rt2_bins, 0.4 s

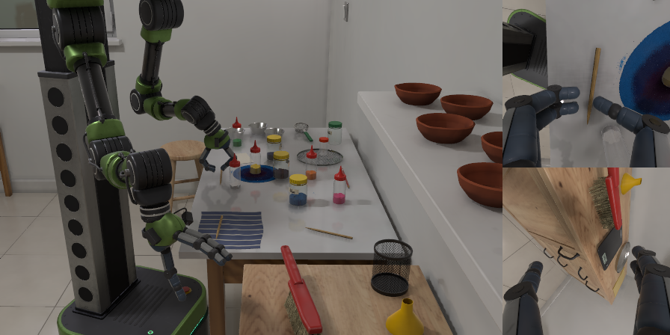R 619 -628 144, 74 -16 -66, 66 -1 75, 126, tips 0 -75 146, 12 74 147, -12 74 147. L 303 155 26, 0 -1 -100, 92 38 0, 17, tips 0 18 129, 12 -17 131, -12 -17 131. Base. Camera 1032 -1418 728, -33 87 -37, 94 35 -1

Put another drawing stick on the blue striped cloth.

0 128 128 128 128 128 128 0 128 128 128 128 128 128 128 128 128 130 131 127 128 128 128 220 128 128 128 128 128 128 128 128 128 128 128 128
